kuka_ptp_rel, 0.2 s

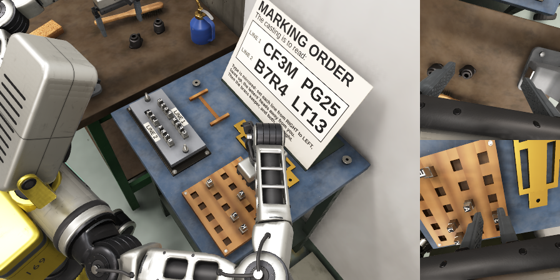R joints 127 58 -122 104 -71 86 -36, 424 -292 65, 0 1 -100, 97 -24 0, 25. L joints 121 43 -109 66 -70 102 -82, 518 323 164, 0 0 -100, -97 23 0, 110. Torso joints 355. Base. Camera 52 -487 912, 38 37 -85, 67 -74 -2

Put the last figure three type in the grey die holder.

R: PTP_REL {A1 -0.92, A2 2.50, A3 -1.32, A4 -1.03, A5 -1.98, A6 -0.71, A7 -3.25}
L: PTP_REL {A1 0.00, A2 0.06, A3 0.00, A4 0.08, A5 -0.01, A6 -0.04, A7 0.02}
